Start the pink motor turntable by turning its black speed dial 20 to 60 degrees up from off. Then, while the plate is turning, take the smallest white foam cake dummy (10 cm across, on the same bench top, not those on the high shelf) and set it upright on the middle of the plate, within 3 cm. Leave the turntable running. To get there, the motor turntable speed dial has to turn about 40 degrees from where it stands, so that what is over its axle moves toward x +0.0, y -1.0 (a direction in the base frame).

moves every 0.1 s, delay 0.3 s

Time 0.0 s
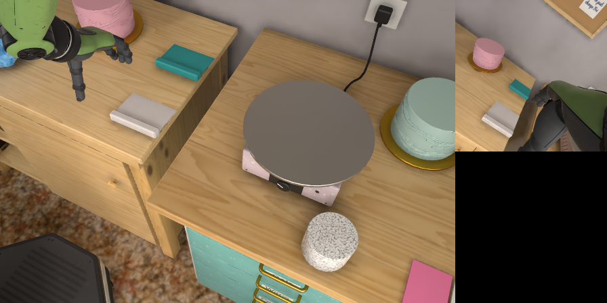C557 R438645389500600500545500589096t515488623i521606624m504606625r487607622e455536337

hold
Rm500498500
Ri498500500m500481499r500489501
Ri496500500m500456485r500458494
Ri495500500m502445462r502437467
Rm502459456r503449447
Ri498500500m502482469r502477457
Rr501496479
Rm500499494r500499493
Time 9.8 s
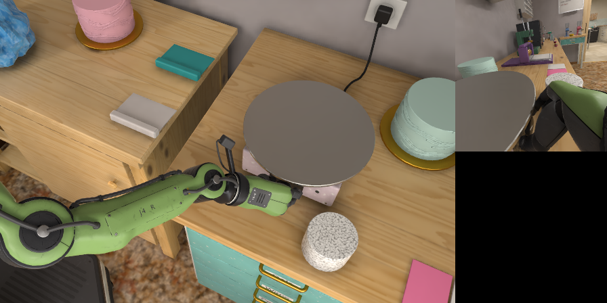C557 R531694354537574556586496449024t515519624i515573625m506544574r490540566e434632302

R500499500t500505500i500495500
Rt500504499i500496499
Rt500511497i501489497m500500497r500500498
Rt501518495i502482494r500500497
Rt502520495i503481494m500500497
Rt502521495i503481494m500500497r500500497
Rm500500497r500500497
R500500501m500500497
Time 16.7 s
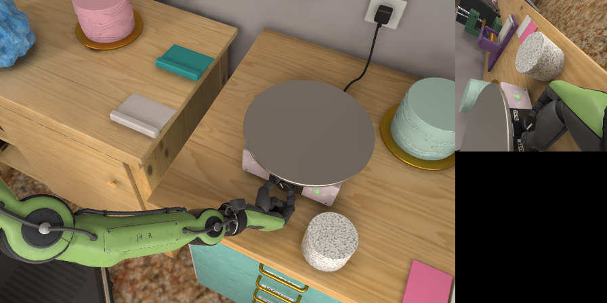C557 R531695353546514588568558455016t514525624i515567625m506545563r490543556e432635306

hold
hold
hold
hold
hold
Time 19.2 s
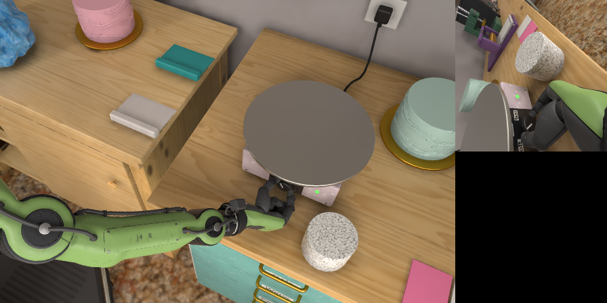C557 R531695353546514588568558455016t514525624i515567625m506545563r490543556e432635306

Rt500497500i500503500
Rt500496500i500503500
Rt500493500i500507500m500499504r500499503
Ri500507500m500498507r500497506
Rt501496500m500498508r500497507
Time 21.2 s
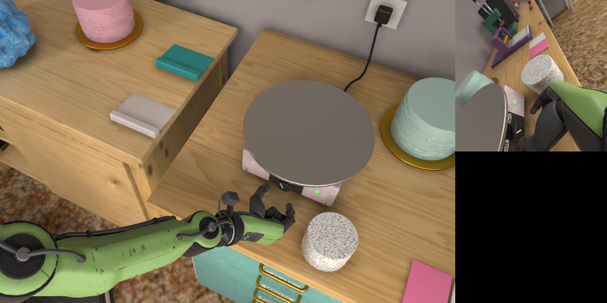C557 R526690344535539585577540450030t515516624i515578625m506544574r490540566e434625289

hold
hold
hold
R500498500498498499500t500494500i500506500
R501495499495497498500t500485500i500514500
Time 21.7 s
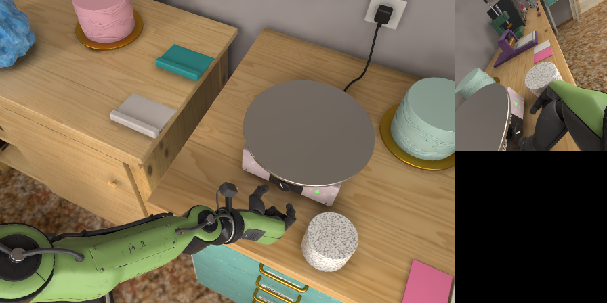C557 R525688343533546583580534450030t515516624i515578625m506544574r490540566e435619286

R501492498493496497500t500478500i500522500
R502491497492495497500t501480499i501521498
R502491497491494496500t500485498i501513498
R503490497490495496500
R503490495489495496500
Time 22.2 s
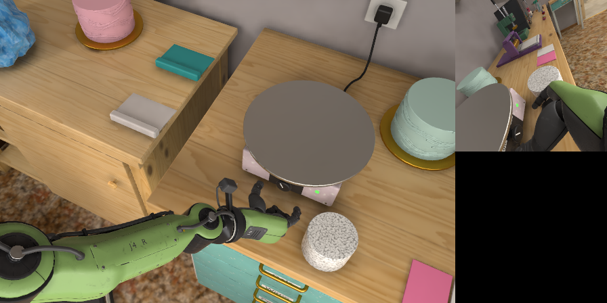C557 R526686342530552580584526452062t515495624i515600625m506544574r490540566e437616285

R504490495489496496500t500499500
R506489494488497495500
R507489494487499494500
R507489494486503494500
R508490493487507493500
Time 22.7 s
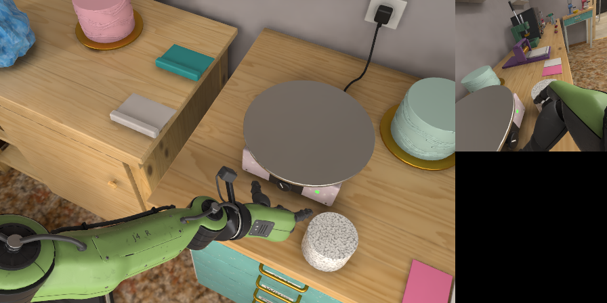C557 R528681339528565571589511455072t515487623i515606624m506544574r490540566e440608284

R509491493490509493500
R510492492492511494500
R511493492494512495500
R512495492496512496500
R514495492498511497500
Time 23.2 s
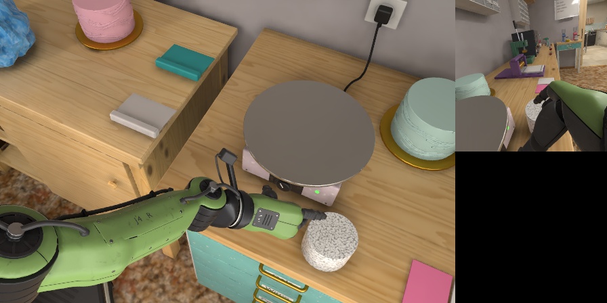C557 R533677335541573554584492446072t515488623i515606624m506544574r490540566e442605284

R514495492499511497500
R515494492500511498500
R515495492500511499500
R515496492501510499500
R514496492502509499500
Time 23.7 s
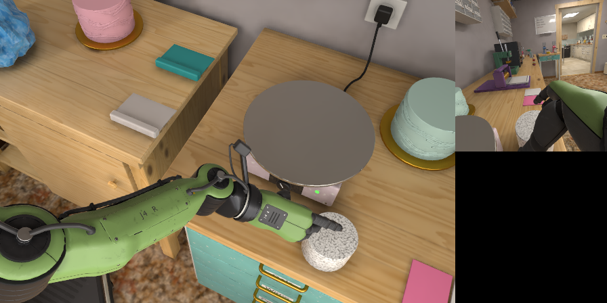C557 R540674330556573540571484431072t515488623i515606624m506544574r490540566e441612288

R514496492503508499500
R513497492503508500500
R512498494503507500500
R509499495503505500500
R505499497502503500500
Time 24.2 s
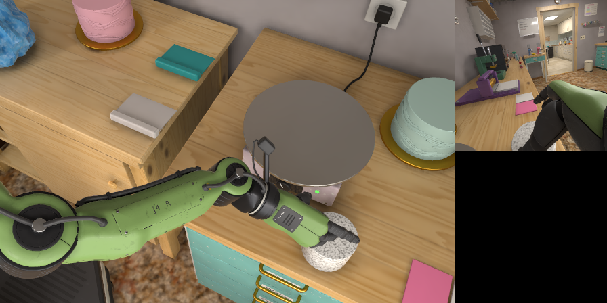C557 R549673325563571532557486419072t515488623i515606624m506544574r490540566e442619298

hold
hold
R500499500
hold
hold
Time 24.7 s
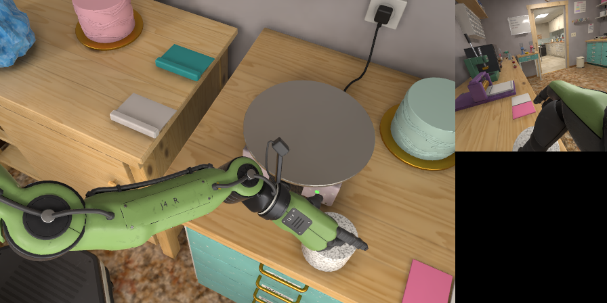C557 R551673324564570531553489416072t515488623i515606624m506544574r490540566e443620301

hold
Rt500498499i501504499m500500504r500500501
Rt500490495i502512494m499507518r500501512
Rt500483490i504517490m497540539r498521540
Rt499481487i505520486m497574533r496564545
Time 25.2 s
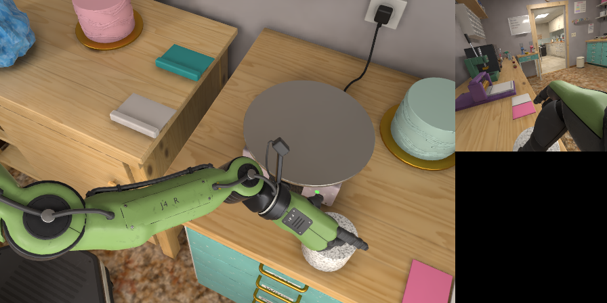C557 R551673324564570531553489416073t515487623i515607623m506544575r490540566e443620301

Rt502485488m498572515r497584525
Ri502510491m502545497r500564501
Rt501497496i501504495m501520493
Rt498499499m501510496r501513493
Rt498500499m500506497
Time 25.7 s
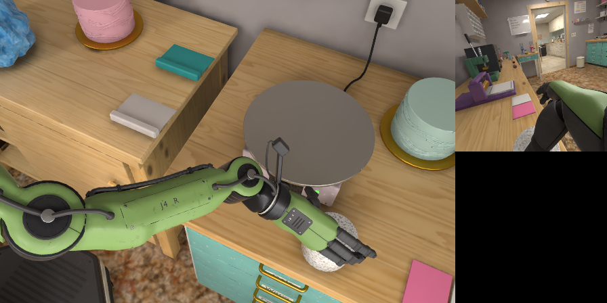C557 R551673324564570531553489416096t516465609i521627610m503617614r486610614e443620301

R500503500r500505497e500504500
R500511500e500511500
R500520500e500519500
R500526501e500524502
R500529501e499526503
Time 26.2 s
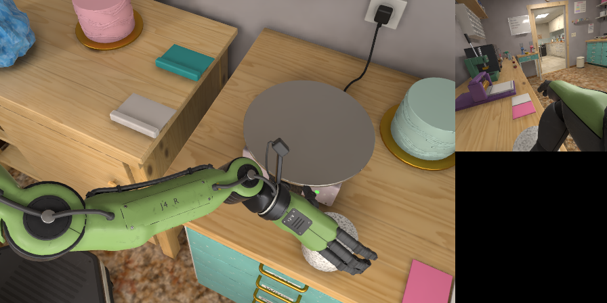C557 R551674323564570531553489416096t515464606i521630607m504631608r487631604e443622301

R500527501e500525502
R499525500e500524501
R500523500e500523500
R500521500e500522499
R500516500e501519497
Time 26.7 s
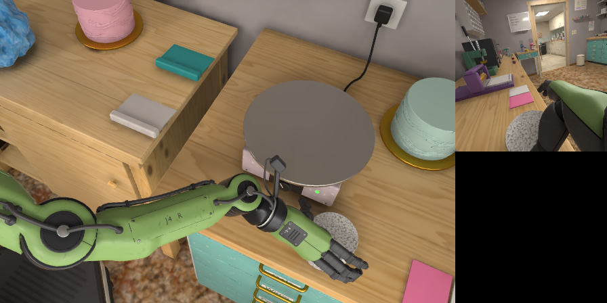C557 R551688324564571531553490416096t515464606i521630607m504631608r487631604e443635302

hold
hold
hold
hold
hold
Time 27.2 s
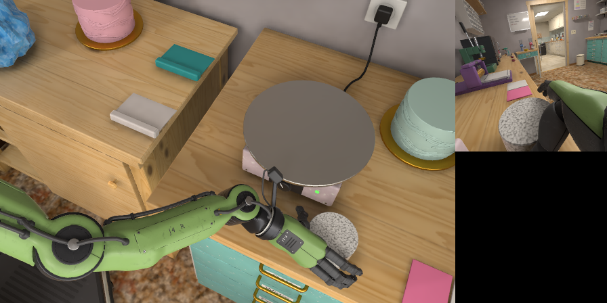C557 R551695323564570531553489416096t515464606i521630607m504631608r487631604e443642301

hold
hold
hold
hold
hold
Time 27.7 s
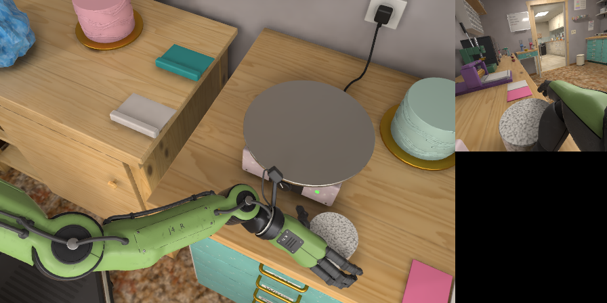C557 R551695323564570531553489416096t515464606i521630607m504631608r487631604e443642301

hold
hold
hold
hold
hold
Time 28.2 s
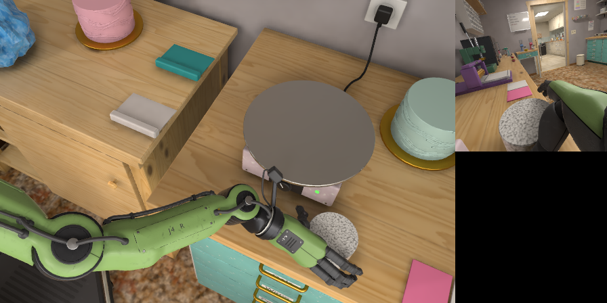C557 R551695323564570531553489416096t515464606i521630607m504631608r487631604e443642301

hold
hold
hold
hold
hold
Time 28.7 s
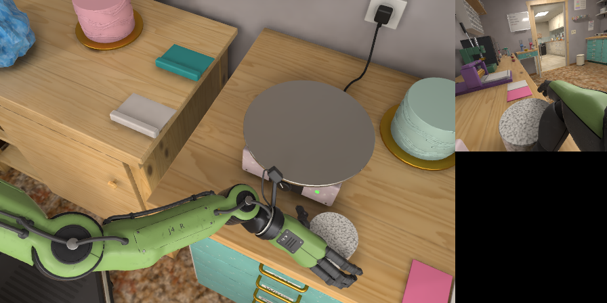C557 R551695323564570531553489416096t515464606i521630607m504631608r487631604e443642301

hold
hold
hold
hold
hold
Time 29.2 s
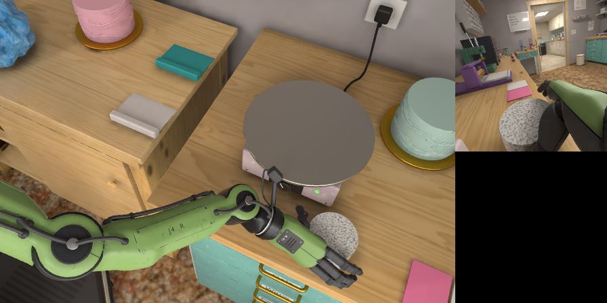C557 R551695323564570531553489416096t515464606i521630607m504631608r487631604e443642301

hold
hold
hold
Rt500504505i500495504m500495504r500495504
hold
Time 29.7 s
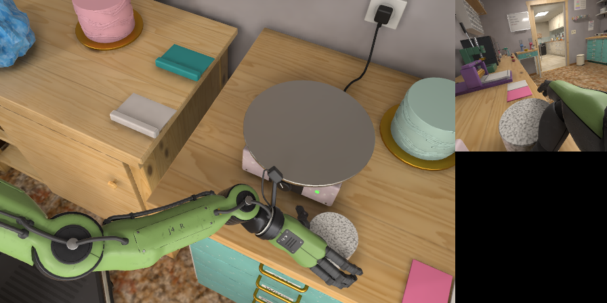C557 R551695323564570531553489416096t515464606i521630607m504631608r487631604e443642301

Ri500495504m500495504r500495504
Rt500503503i500496504m500495504r500496504
Rt500503502i500496503m500495504r500496504
Rt500503502i500495504m500495504r500496504
Rt500503502i500495504m500495504r500495504
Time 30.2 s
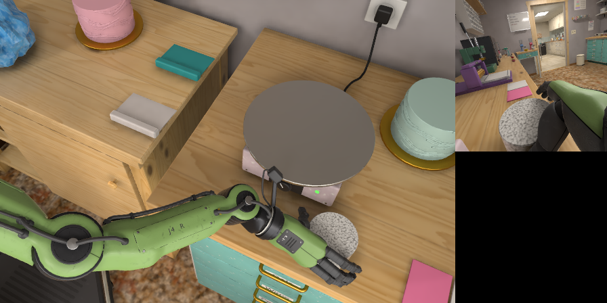C557 R551695323564570531553489416096t515468611i521624612m504625613r488625609e443642301

Rt500503502m500495504r500494504
Rt500503502i500495504m500495504r500494504
Rt500503502i500494504m500495504r500494504
Rt500503502i500493504m500494503r500495503
Rt500504502i500492504m500494503r500494503
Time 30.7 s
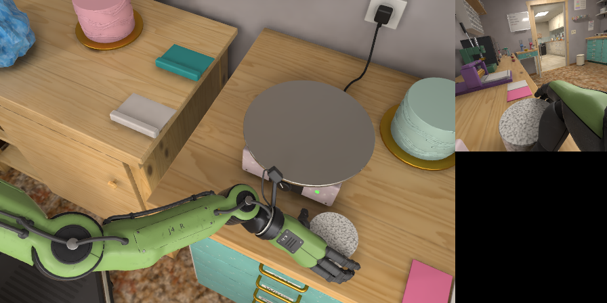C557 R551695323564570531553489416096t515473615i521618617m504617619r488618615e443642301

Rt500504503i500493504m500494503r500494503
Rt500505503i500495503m500495503r500495503
Rt500504502i500495502m500495501r500496502
Rt500507504i500495502m500495501r500495501
Rt500504502i500499500m500495500r500495500
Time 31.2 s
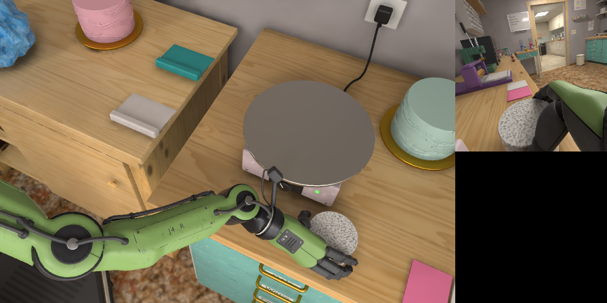C557 R551695323564570531553489416096t515479619i521607624m504608625r488608621e443642301

Rt501501500i500501499m500495500r500495500
Rm500495500r500496500
Rm500495500r500495500
Rt500501500m500495500r500495500
Rm500495500r500495500
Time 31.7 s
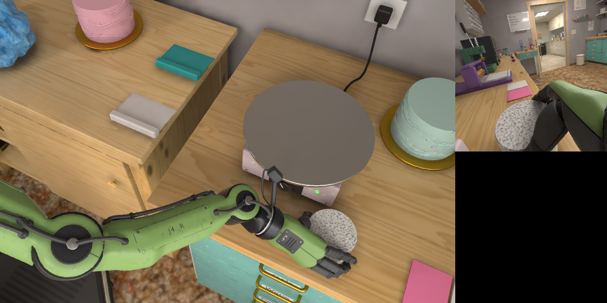C557 R551695323564570531553489416096t515482620i521605624m504601625r488601622e443642301

Rt500501500m500495500r500495500
Rm500495500r500495500
Rt500499500m500495500r500495500
Rm500495500r500495500
Rt500503501i500499500m499500500r500501500
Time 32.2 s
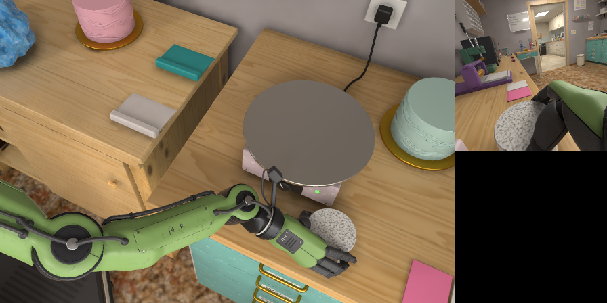C557 R551695323564570531553489416096t515481619i521603625m504593625r488594622e443642301

Rt500509503i500497501m500499500
Rt500513504i500496501m500498500
Rt500510503i499496501m500496500
Rt499507502i499494502m500495500
Ri499494502
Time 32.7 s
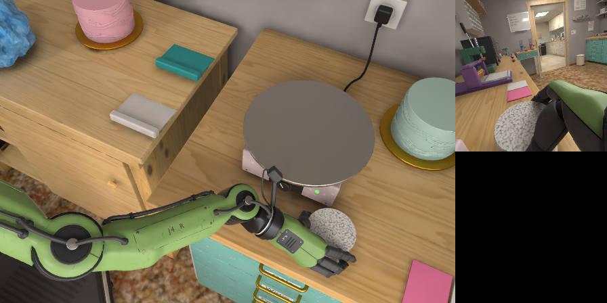C557 R551694323564570531553489416096t516484621i521602625m504592625r488592622e443642301

hold
Rt498505501i500493502m501494500
hold
hold
hold
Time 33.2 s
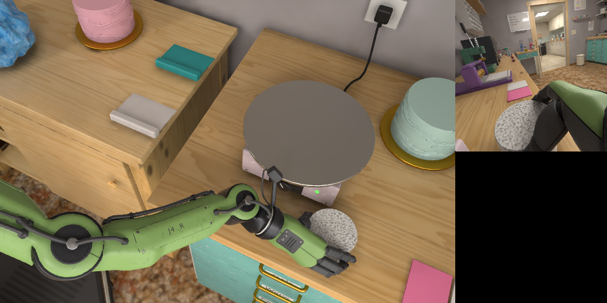C557 R551694324564570531553489416096t516485621i521603625m504593625r488592622e443642301

Rt497505501
R500501500
hold
hold
hold
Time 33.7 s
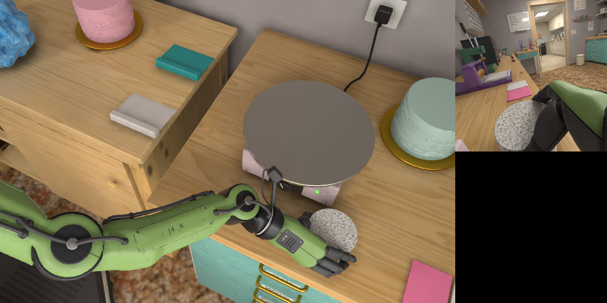C557 R551695323564570531553489416096t516485621i522603625m504593625r488592622e443642301

Rt497504500
hold
R500499500
R499494500e500494499
R499487500e500486499
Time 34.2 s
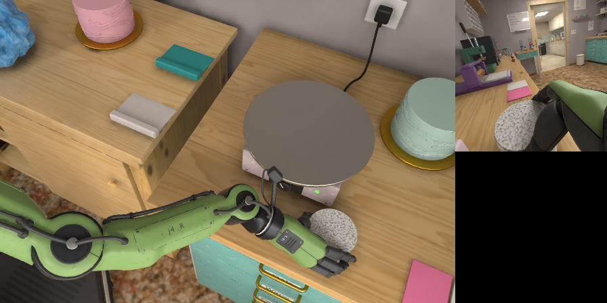C557 R551695323564570531553489416096t516485621i522602625m505593625r488592622e443642301

R500478500e500479499
R499472500e501476498
R499469500e501473497
R500472500t500505501i499495501e500474498
R500476500e500477500
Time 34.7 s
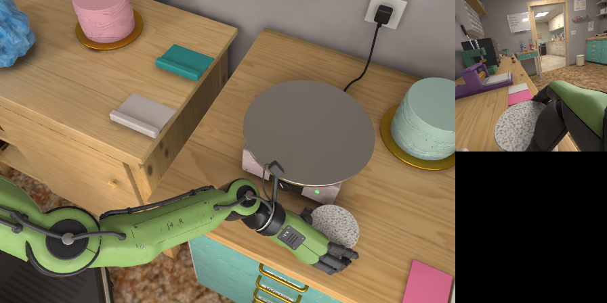C557 R551687324564570531553489416096t514484620i522601626m504592626r488592622e443634301

R500477500e500477500
R499476500e500477499
R499474500e500476499
R499474499e500476499
R500475499e500476500
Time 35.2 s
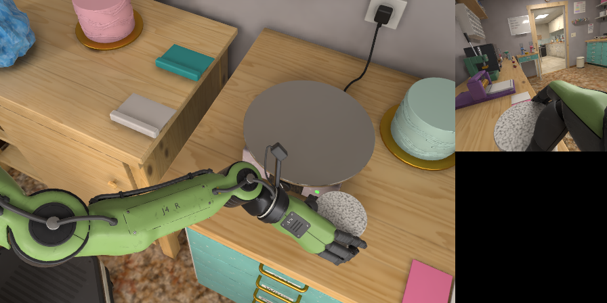C557 R551674324565570531553488416096t515483620i521601626m504591626r488592622e443621300

R500480500e500479502
R499486500e499484503
R499494500
hold
hold
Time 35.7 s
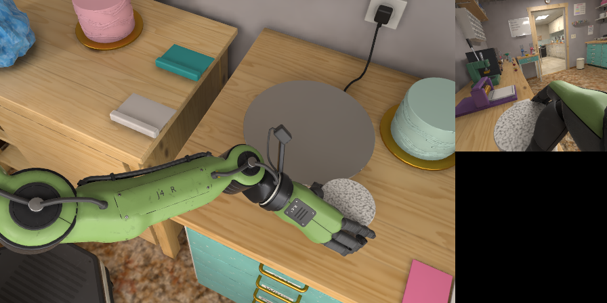C557 R551663323564570531553489416096t515483620i521601626m504591626r488592622e443612301

Rt501506502m500497500
hold
hold
hold
hold
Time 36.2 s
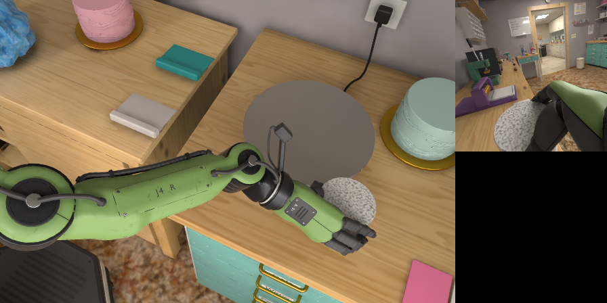C557 R551663323564570531553489416096t516483620i521601626m504591626r488592622e443610301

Rt498506501
hold
hold
hold
hold
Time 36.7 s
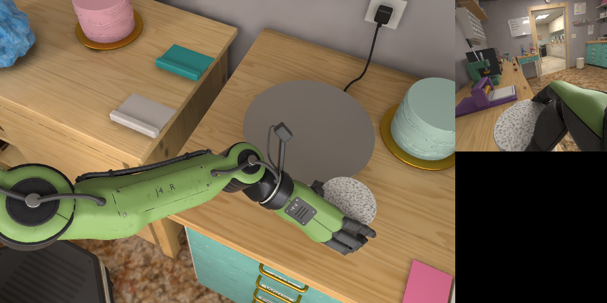C557 R551662323564570531553489416096t516483620i521601626m504591626r488592622e443610301

hold
hold
hold
hold
hold
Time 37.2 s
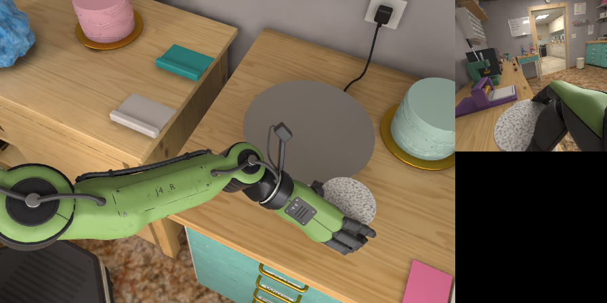C557 R551662323564570531553489416096t515483620i521601626m504591626r488592622e443610301

hold
hold
hold
hold
hold
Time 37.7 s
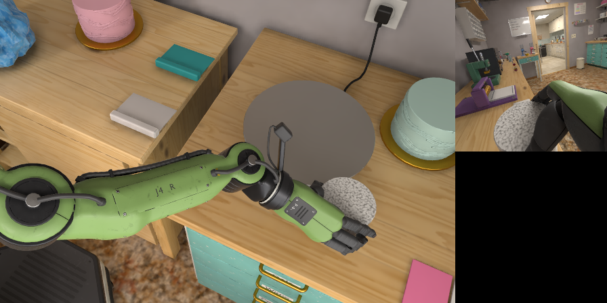C557 R551662323564570531553489416096t515483620i521601626m504591626r488592622e443610301

hold
hold
hold
hold
hold
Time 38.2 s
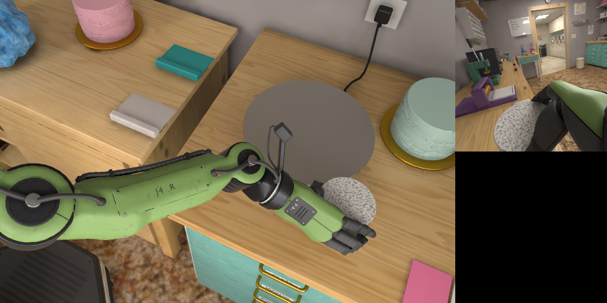C557 R551662323564570531553489416096t515483620i521601626m504591626r488592622e443610301

hold
R499498504
R499497507500499500500
R499496510
R499495512500498500500
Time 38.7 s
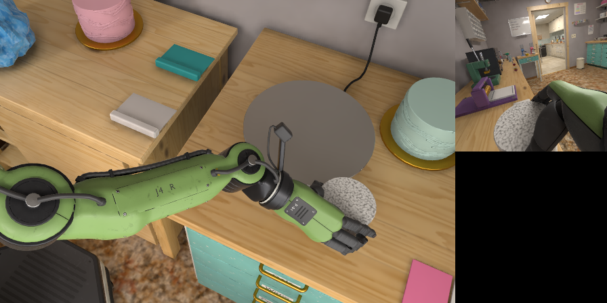C557 R551662323564570531553489416096t515483620i521601626m504591626r488592622e443610301

R499495515500497500500
R499496516500495500500
R498497519500494500500
R498496522500493500500
R497496524500493500500
